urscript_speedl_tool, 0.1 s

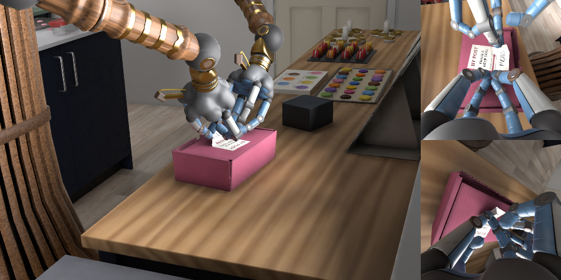R -23 494 1442, 3 82 56, 70 -42 58, 0, tips 0 -8 182, 34 0 132, 0 3 175, -34 0 133. L 42 511 1511, -38 70 -60, -86 -50 -4, 8, tips 0 14 179, 14 0 179, 0 -13 178, -14 0 178. Base. Camera 1411, -2 34 94, 100 5 0

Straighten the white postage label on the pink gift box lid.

speedl(in_tool([-0.005, 0.002, 0.000, 0.01, 0.15, 0.08]), a=5) # right
rq_move(254) # right
set_thumb([0.000, 0.000, 0.000]) # right
set_index([0.000, 0.000, 0.000]) # right
set_middle([0.000, 0.000, 0.000]) # right
set_ring([0.000, 0.000, 0.000]) # right
speedl(in_tool([0.000, 0.000, 0.000, 0.00, 0.00, 0.00]), a=5) # left
rq_move(223) # left
set_thumb([0.000, 0.000, 0.000]) # left
set_index([0.000, 0.000, 0.000]) # left
set_middle([0.001, -0.013, 0.003]) # left
set_ring([0.000, 0.000, 0.000]) # left
set_base([0.000, 0.000, 0.00])
